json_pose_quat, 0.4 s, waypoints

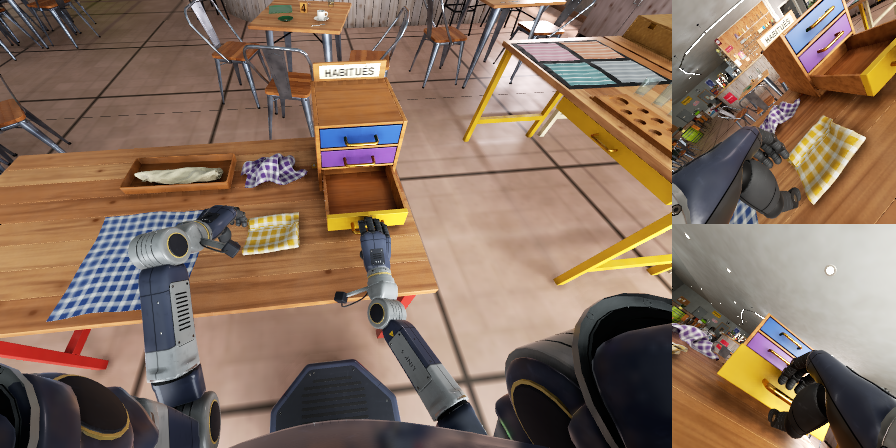R 492 -123 64, 85 0 -53, 53 0 85, 36, tips 15 21 125, 22 72 125, 4 72 125, -13 73 122, -27 75 109. L 491 215 112, 20 -6 -98, -95 25 -21, 43, tips 15 -18 124, 21 -75 125, 4 -76 125, -13 -76 122, -28 -78 110. Base. Head -6 54. Camera 105 -7 663, 58 -6 -81, -10 -100 0
{"right": {"position": [0.492, -0.123, 0.064], "rotation": [0.342, 0.617, 0.620, 0.342], "gripper": 0.036, "thumb": [0.015, 0.021, 0.125], "index": [0.022, 0.072, 0.125], "middle": [0.004, 0.072, 0.125], "ring": [-0.013, 0.073, 0.122], "little": [-0.027, 0.075, 0.109]}, "left": {"position": [0.491, 0.215, 0.112], "rotation": [0.063, -0.607, 0.788, -0.084], "gripper": 0.043, "thumb": [0.015, -0.018, 0.124], "index": [0.021, -0.075, 0.125], "middle": [0.004, -0.076, 0.125], "ring": [-0.013, -0.076, 0.122], "little": [-0.028, -0.078, 0.110]}, "base": [0.000, 0.000, 0.000], "head": [-0.098, 0.949]}

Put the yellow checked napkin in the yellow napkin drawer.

{"right": {"position": [0.459, -0.123, 0.086], "rotation": [0.341, 0.620, 0.620, 0.340], "gripper": 0.035, "thumb": [0.016, 0.021, 0.125], "index": [0.021, 0.072, 0.126]}, "left": {"gripper": 0.039, "thumb": [0.014, -0.020, 0.124], "index": [0.021, -0.074, 0.125], "middle": [0.004, -0.074, 0.125], "ring": [-0.013, -0.075, 0.122], "little": [-0.027, -0.077, 0.110]}}
